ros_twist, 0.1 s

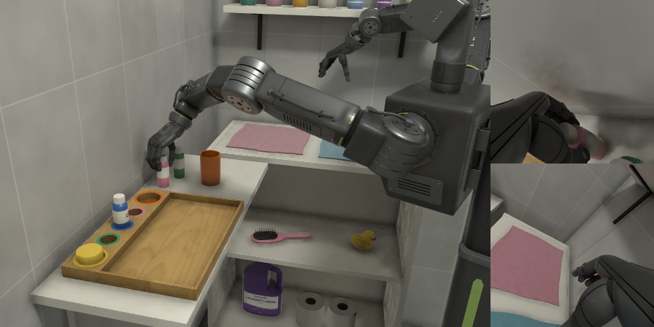R 482 -333 234, 0 0 -100, 100 0 0, 81, tips 13 -10 103, 18 89 104, 3 90 105, -11 90 102, -24 88 86. L 664 265 64, 0 0 -100, -34 -94 0, 27, tips 13 -18 105, 18 -58 106, 3 -58 106, -11 -56 102, -23 -59 92. Base. Camera -192 1007 538, 56 -73 -39, -79 -62 2

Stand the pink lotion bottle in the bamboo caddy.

right_twist: {linear: {x: -0.004, y: 0.002, z: 0.002}, angular: {x: 0.00, y: 0.00, z: 0.00}}
right_gripper: {position: 0.081}
right_thumb: {thumb_x: 0.000, thumb_y: 0.000, thumb_z: 0.000}
right_index: {index_x: 0.000, index_y: 0.000, index_z: 0.000}
right_middle: {middle_x: 0.000, middle_y: 0.000, middle_z: 0.000}
right_ring: {ring_x: 0.000, ring_y: 0.000, ring_z: 0.000}
right_little: {little_x: 0.000, little_y: 0.000, little_z: 0.000}
left_twist: {linear: {x: 0.000, y: 0.000, z: 0.000}, angular: {x: 0.00, y: 0.00, z: 0.00}}
left_gripper: {position: 0.011}
left_thumb: {thumb_x: 0.000, thumb_y: 0.054, thumb_z: -0.008}
left_index: {index_x: 0.000, index_y: 0.000, index_z: 0.000}
left_middle: {middle_x: -0.001, middle_y: -0.024, middle_z: -0.006}
left_ring: {ring_x: 0.000, ring_y: 0.039, ring_z: 0.001}
left_little: {little_x: -0.001, little_y: 0.050, little_z: -0.004}
cmd_vel: {linear: {x: 0.000, y: 0.000}, angular: {z: 0.00}}
